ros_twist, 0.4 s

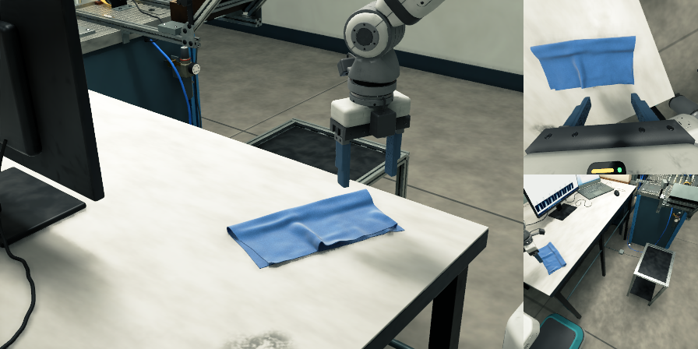R 443 86 119, 0 1 -100, -43 -90 -1, 74. Camera -68 900 616, 59 -66 -46, -76 -65 -3

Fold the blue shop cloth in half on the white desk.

twist: {linear: {x: -0.052, y: -0.102, z: -0.136}, angular: {x: -0.02, y: 0.01, z: 0.01}}
gripper: {position: 0.040}
